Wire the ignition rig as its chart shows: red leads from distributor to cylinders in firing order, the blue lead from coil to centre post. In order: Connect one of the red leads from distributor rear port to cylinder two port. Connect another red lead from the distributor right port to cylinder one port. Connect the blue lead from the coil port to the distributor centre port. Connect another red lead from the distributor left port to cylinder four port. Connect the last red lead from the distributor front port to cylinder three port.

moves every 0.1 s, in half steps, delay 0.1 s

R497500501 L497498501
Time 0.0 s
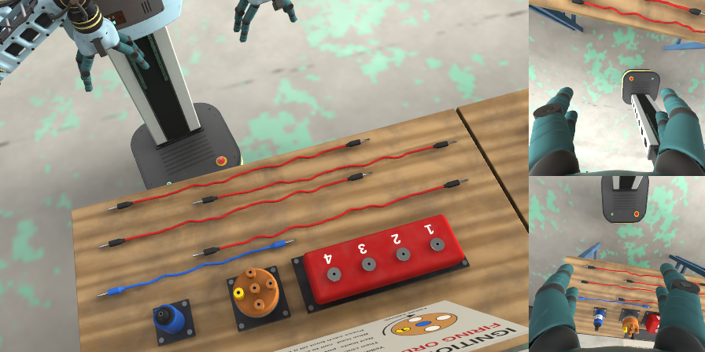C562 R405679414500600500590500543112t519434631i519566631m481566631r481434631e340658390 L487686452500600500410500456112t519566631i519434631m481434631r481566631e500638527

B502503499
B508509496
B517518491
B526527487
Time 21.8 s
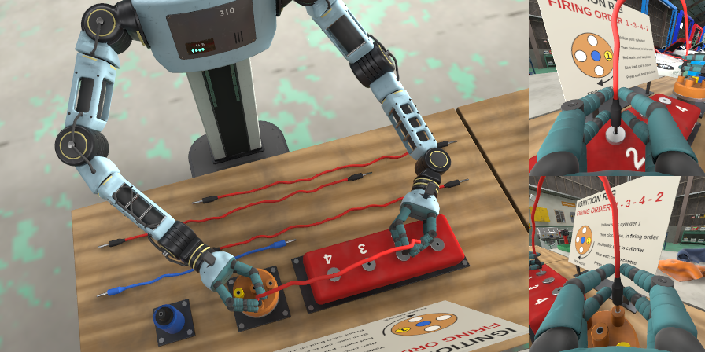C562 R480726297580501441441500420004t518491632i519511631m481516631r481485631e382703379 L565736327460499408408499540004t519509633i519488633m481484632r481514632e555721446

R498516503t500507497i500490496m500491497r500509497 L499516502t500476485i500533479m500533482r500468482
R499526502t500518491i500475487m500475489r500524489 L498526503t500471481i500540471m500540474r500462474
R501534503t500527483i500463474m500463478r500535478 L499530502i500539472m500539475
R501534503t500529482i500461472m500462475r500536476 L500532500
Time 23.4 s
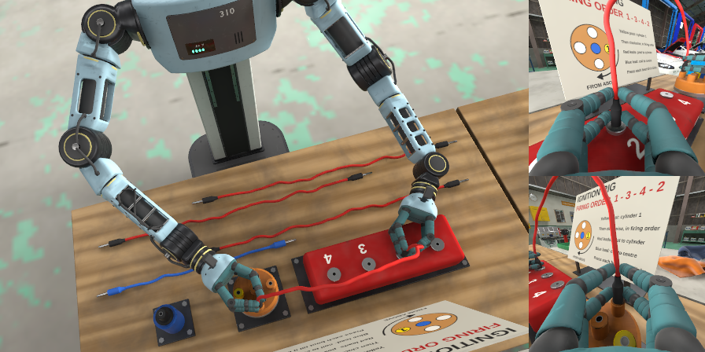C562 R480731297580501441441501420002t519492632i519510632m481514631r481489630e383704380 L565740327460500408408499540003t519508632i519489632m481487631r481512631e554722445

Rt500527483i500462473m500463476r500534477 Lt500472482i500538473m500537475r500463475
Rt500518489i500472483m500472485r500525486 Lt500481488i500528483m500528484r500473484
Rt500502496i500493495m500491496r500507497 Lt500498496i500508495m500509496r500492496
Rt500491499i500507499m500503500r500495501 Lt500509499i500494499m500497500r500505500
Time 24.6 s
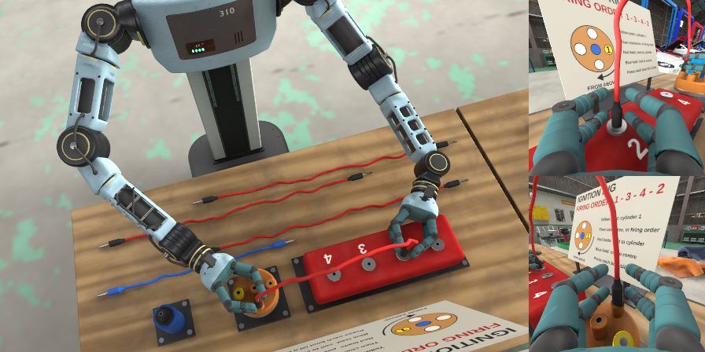C562 R479730297581502441441499419021t518482631i519519631m481519631r481482631e381704380 L566739328460502408408500540021t519519631i519481631m481481631r481519631e555721446

R446482557504488541500 L542480555522520466500
R447486559503488543500 L547482551521520464500
R450490561502490545500t500499500i500501500r500499500 L547484546521520464500t500501500i500499500r500501500
R452494562503490546500 L548488544521518464500
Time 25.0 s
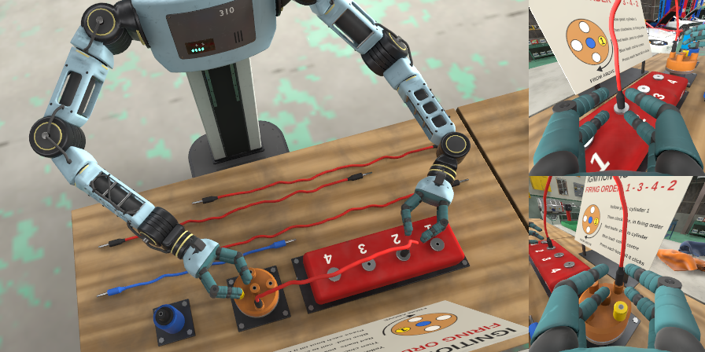C562 R469727306581524447448487415020t518482631i519518631m481519631r481482631e365696383 L574737337452523415415513552020t519518631i519482631m481482631r481518631e566712452

R455498562503488546500i500502500m500501500 L549488547521518464500i500498500m500499500e533446503
R457500558506486545500t500499500 L550492550522518462500r500501500
R459504555506484545500t500498500m500502500r500499500 L550496550524518463500t500501500i500498500m500498500r500501500
R463508552509482544500i500501500 L548502549527516465500i500499500r500501500
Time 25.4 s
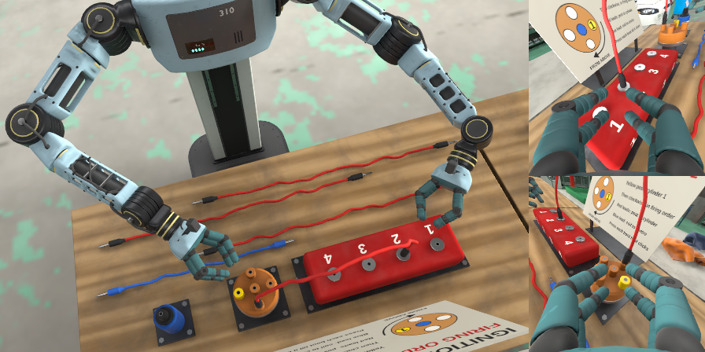C562 R462727316575545452459476412023t518481631i519520631m481519631r481481631e357688386 L582736345451544425425523562023t519519631i519480631m481481631r481519631e571703453

R465512549512480544500i500502500m500502500r500498500 L545504550528516468500t500502500i500498500m500498500r500502500
R469514545513478542500t500499500 L543506549528514468500i500499500
R471516541514476540500t500499500m500502500r500498500 L542508550531514467500t500502500i500498500m500498500r500502500
R474522536516474540500t500499500 L541512549533514468500i500499500
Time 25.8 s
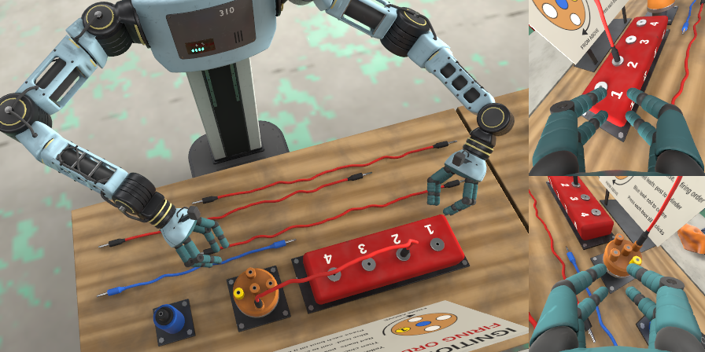C562 R456729323567563461473472408026t518479631i519521631m481521631r481479631e355684386 L590737353454562436435526571026t519521631i519479631m481479631r481521631e573698452

R476526533516474540500t500498500i500502500m500502500r500498500 L536514549533514468500t500502500i500498500m500498500r500502500
R478530529516476540500 L535516548532516470500
R482534527515476541500i500501500 L533518547532516470500
R486536524514478540500 L530522548533514471500
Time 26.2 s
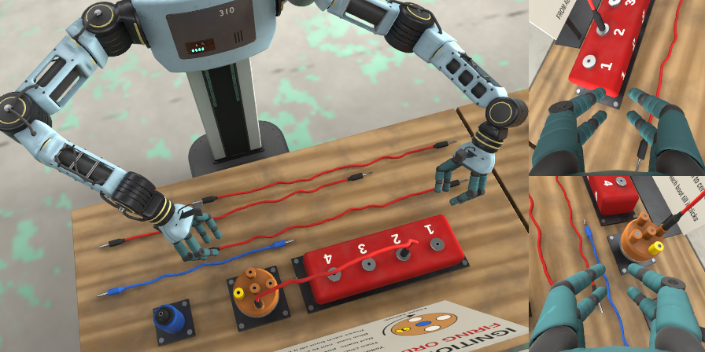C562 R452735330553582478495478403030t518477631i519523631m481523631r481477631e359681383 L598741362464582455448522582030t519523631i519477631m481477631r481523631e574693450

R490538522513480542500 L527526546532514470500
R491542520513482542500 L525528545533516468500
R493546517512484544500 L523530544533516468500
R495550513512486544500e573496466 L520532542532516470500
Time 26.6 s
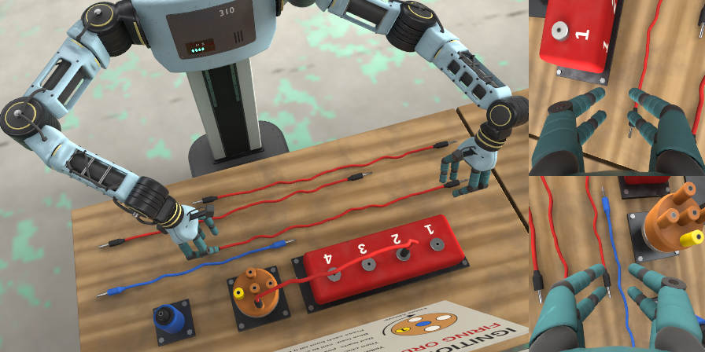C562 R450742333534594490512486402030t518477631i519523631m481523631r481477631e367681378 L603746371477594474459514590031t519523631i519477631m481477631r481523631e574691449

R498554511509486544500e575498470 L516536540530516469500
R500554507507484543500e581502473 L511540532530518469500
R500548504506484541500e580504477 L508540526527516469500
R498532503504488528500e556506487 L503528515519512479500
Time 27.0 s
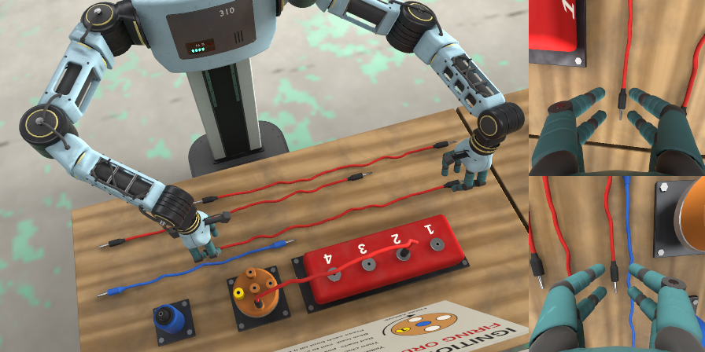C562 R449751335512599497521495402030t518477631i519523631m481523631r481477631e377681374 L607751377491599491468506595031t519523631i519477631m481477631r481523631e574692448

hold
hold
hold
hold
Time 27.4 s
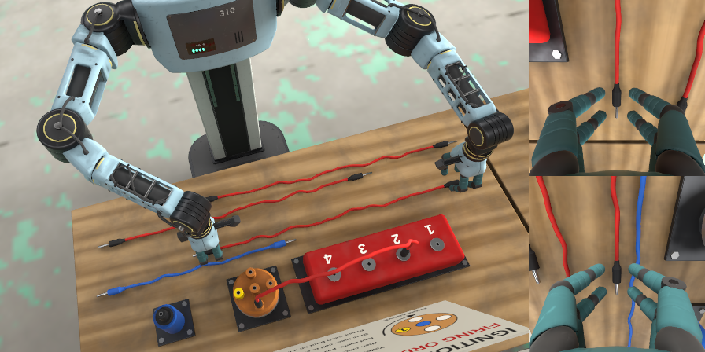C562 R449755335500600500527500404030t518477631i519523631m481523631r481477631e384681373 L608755379500600500474500596031t519523631i519477631m481477631r481523631e573692447

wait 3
L496498502
hold
hold
R498502499 L497502501
R498512499500502500500 L496512500
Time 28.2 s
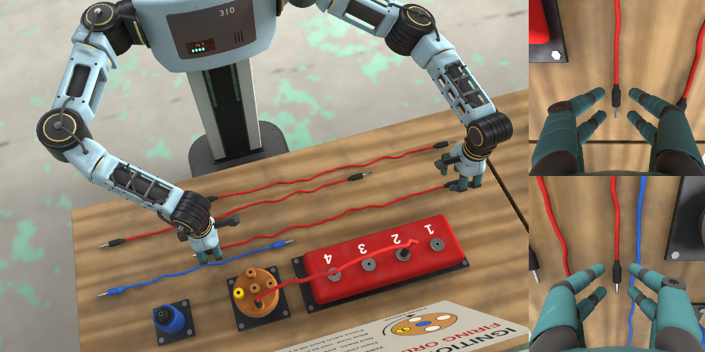C562 R449755335500600500527500404030t518477631i519523631m481523631r481477631e384681373 L607755379500600500474500596031t519523631i519477631m481477631r481523631e573692447

R497524501t500501500m500499500r500502500 L496526500i500502500m500501500r500498500
R496532502t500504499i500494499m500493498r500507498 L496534500t500496499i500507498m500507498r500493498
R496536502t500505500i500496500m500495500r500504500 L498538499t500496500i500505500m500504500r500495500
R497534501t500504499i500495499m500495499r500506499 L497534501497500501500t500498500i500504499m500504499r500496499
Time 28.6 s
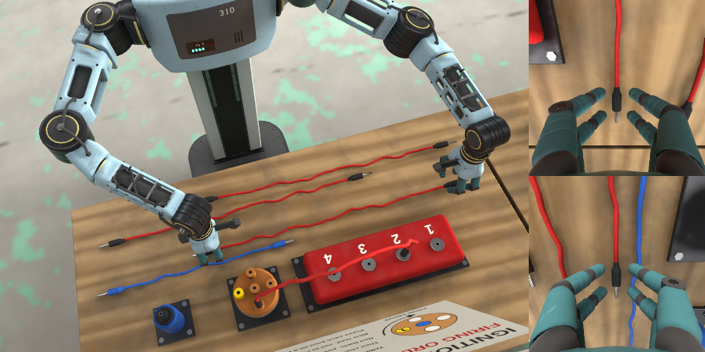C562 R449758335500600500526500403028t518478631i519522631m481522631r481479631e385683373 L607759378500600500473500596028t519523631i519478631m481478631r481522631e572694446

R498530499t500503501i500497501m500498501r500502501 L497526501t500495499i500508498m500509498r500492498
R498520499t500503499i500495499m500496499r500505499 L496516502t500499500i500501500m500502500r500498500
Rt500501500i500499500m500499500r500500501 L496508502t500495499i500507498m500507498r500493498
R497508501t500504499i500495499m500495499r500506499 Lt500492498i500511496m500511496r500488496
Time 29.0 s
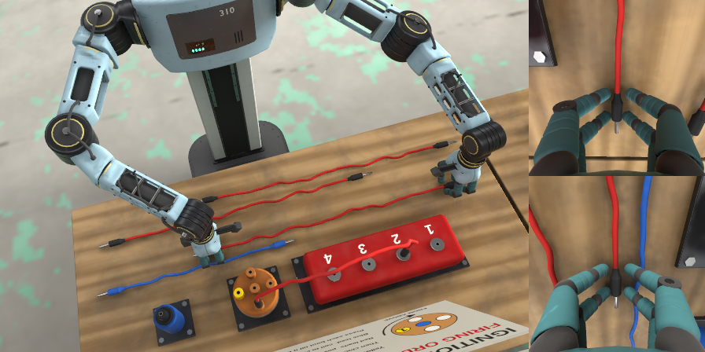C562 R449763335500600500526500403019t518482631i519517631m481517631r481483631e386685373 L607764378499600499473501596017t519518630i519485630m481485630r481515630e571695445

Rt500506498i500491497m500491497r500510497 Lt500491497i500514494m500515494r500486494
Rt500506498m500490497 Lt500491497i500512495m500515494r500486494
Rt500505498i500492497m500490496r500511496 Lt500494498i500510496m500515494r500485494
R498506499500500500500t500506498i500490496m500486494r500516494 L498506499
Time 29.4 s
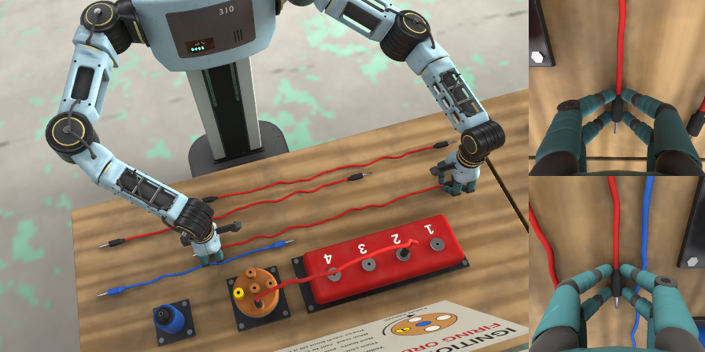C562 R449763335500600500526500403006t518488629i519510629m481514630r481486630e386686373 L607764379499600499473501596005t519512629i519491628m481487629r481513629e571696445

Rt500507497i500489495m500485493r500517493 L498506499500500500500
Rt500507498m500485494 Lt500494498
R498506499501500498500
hold
Rr500517493 Li500510496
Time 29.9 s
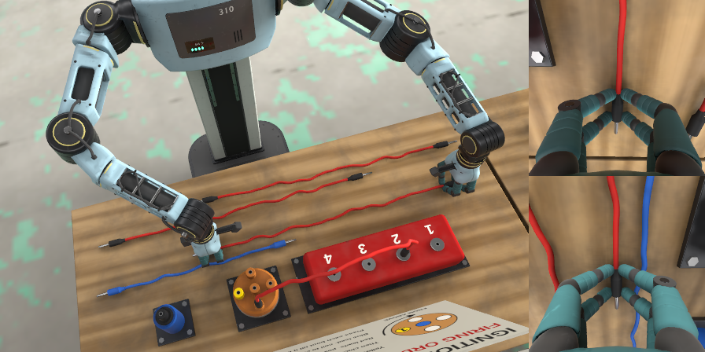C562 R449763335500600500526501403004t518489629i519510629m481513629r481486630e386686373 L607764378500600499473501596004t519512629i519492628m481487629r481514629e571696445

Rt500507497i500489495 Lr500484494
Rm500485494
R499490497498504492500 L499494497494496506500
R502466492496510479500 L497472494485490517500m500515494
R506442490493514468500 L496450486476486525500t500493497
R508426491490518462500r500517493e436478514 L492432482469484528500
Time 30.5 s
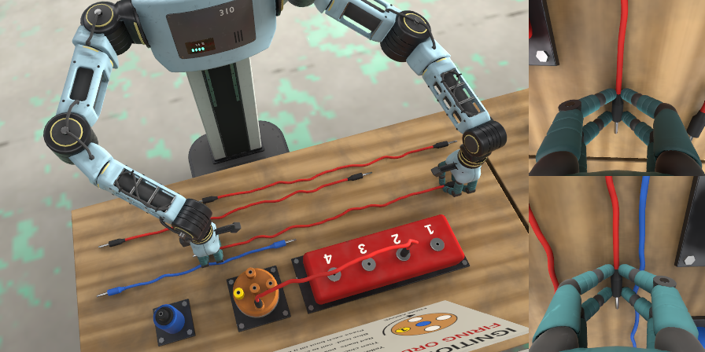C562 R449762334504600500523499403004t518489629i519510629m481513630r481486630e384685373 L607763377497600496471502596004t519512629i519492628m481487629r481513630e571695445

R511426490489520459500e440480516 L488428477468482527500
R513430486492522458500 L485430470468482527500e510486511
R516434481492522458500 L483436462468482530500e505488503
R515438479491522460500 L484440456468484530500
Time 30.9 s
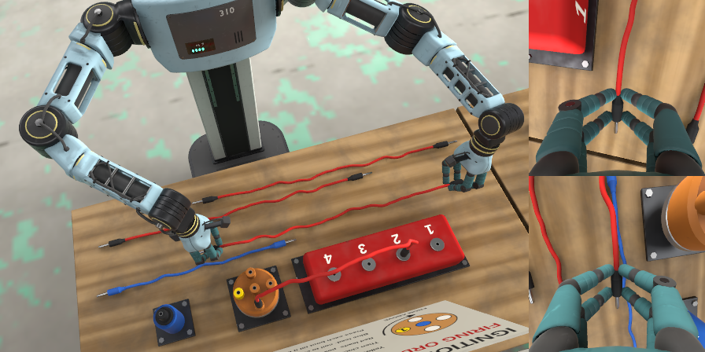C562 R452750332526596492511489401004t518489629i519510629m481513630r481487630e373682376 L605752373482596478460513591004t519512629i519492628m481487630r481513630e574693449

R515442479491524460500 L482444455467484529500
R517444480491526460500 L478446455467484529500
R518444478490526462500 L476448454467484529500
R519444476488526461500 L474450453467484532500i500510496
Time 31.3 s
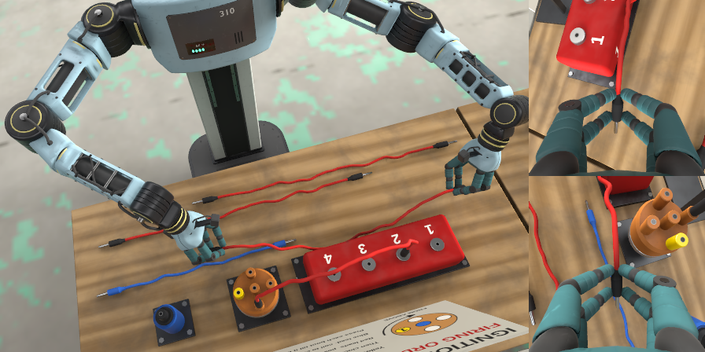C562 R455739327545587482493483402004t518489629i519510629m481513630r481487630e366682379 L602742365469585458448522583004t519512629i519492628m481487630r481513630e574692450

R516446472487526462500 L475454451469484533500
R516446468487526462500 L475460451471484534500
R515448467488524461500 L474468453471484534500
R514452464486522460500 L474476457474482533500
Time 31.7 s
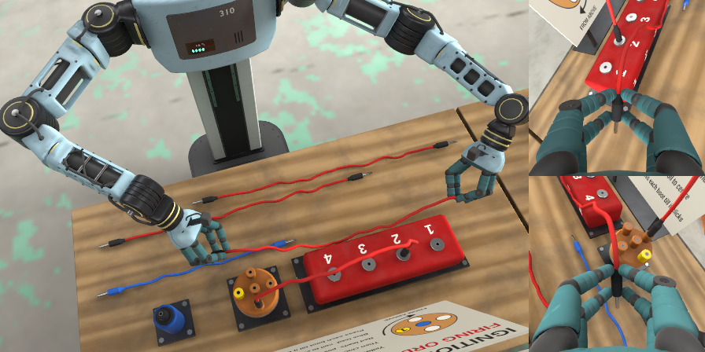C562 R459730322559574468474480405004t518489629i519510629m481513630r481487630e361682382 L598734355459569441437525573004t519512629i519492628m481487630r481513630e573694448

R509460466486518457500 L475480460474482533500
R505470468486514457500 L475484464474480533500
R501478470487510455500 L475488467473480535500
R502486473487510455500e495524509 L475492471474480533500
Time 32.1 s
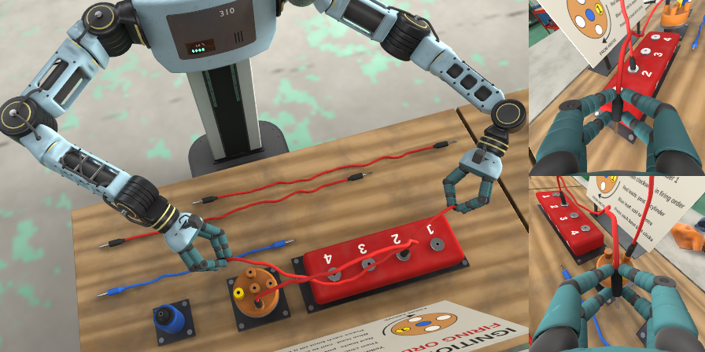C562 R461722316571555456459482411004t518489629i519510629m481513630r481487630e359684384 L594730347454551427425521562004t519512629i519492628m481487630r481513630e571698448

R502494476488508453500 L477498472474480533500
R502498476488508453500 L477502472474480533500
R505506475488510453500 L478506474474480533500
R508510475490512455500 L478510474472480532500
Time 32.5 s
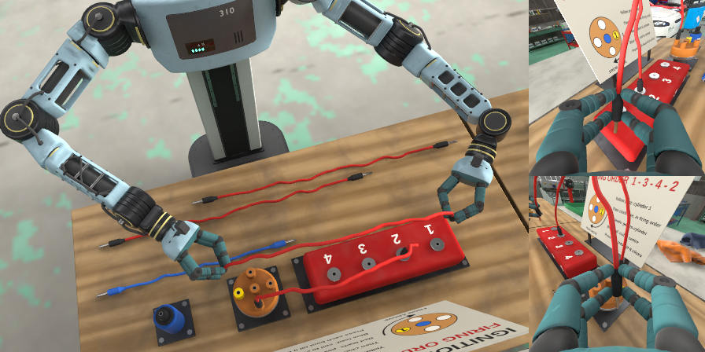C562 R462720311580532449450488414004t518489629i519510629m481513630r481487630e358688385 L590729342455529416414514550004t518512629i519492628m481487630r481513630e569705449

R514518471490512457500 L478516471472480532500
R522524471491512460500 L477520468472480532500
R523524476492510470500 L479520472478482526500
R515516486495508481500m500484493 L487514483
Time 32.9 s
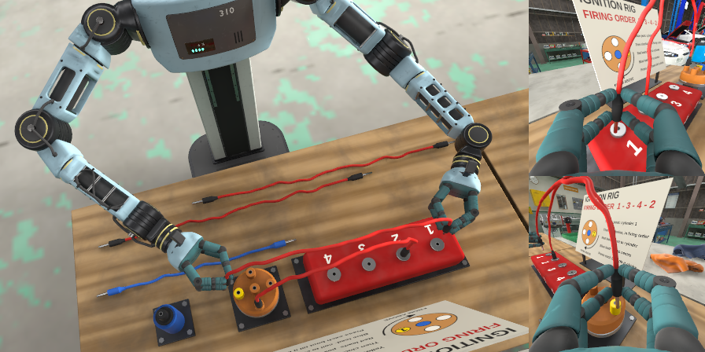C562 R464722306582508443443497418004t518489629i519509629m481513630r481487630e363697385 L587731336462507408408504538004t518512629i519492628m481487630r481513630e563713448

L494504494
hold
hold
hold
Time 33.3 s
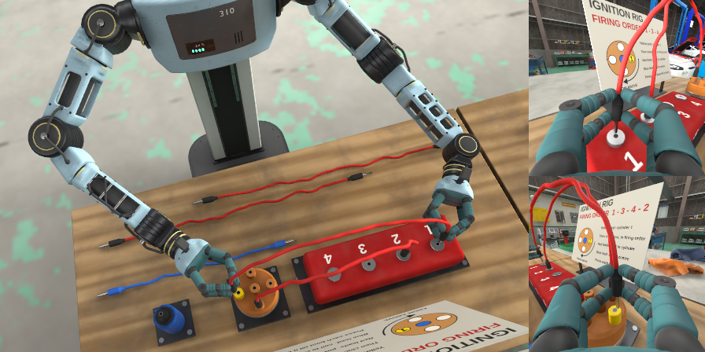C562 R466724303580500440440500420004t518489629i519509629m481513630r481487630e367701384 L586733333466500406406499534004t518512629i519492628m481487630r481513630e560716446

hold
L497498501499500502500
hold
hold
